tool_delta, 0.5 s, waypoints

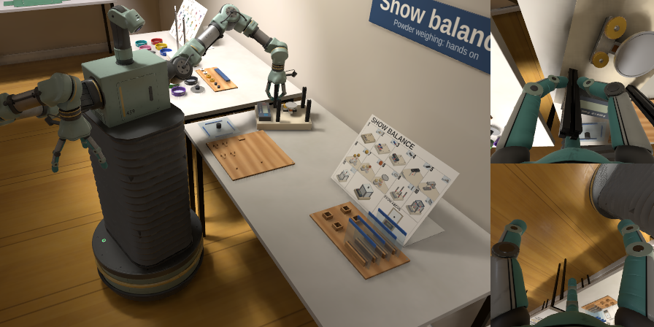R -491 756 1085, 0 100 0, 77 0 64, 142, tips 0 -82 147, 71 41 147, -71 41 147. L 171 941 1913, -1 100 3, 74 3 -67, 17, tips 0 18 146, 15 -7 146, -14 -7 146. Base. Camera 1029, 1 58 82, 100 -2 0

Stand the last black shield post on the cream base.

R500500500500500500500 L500500512500500500485t501490496i492507495m508507495 B500500500
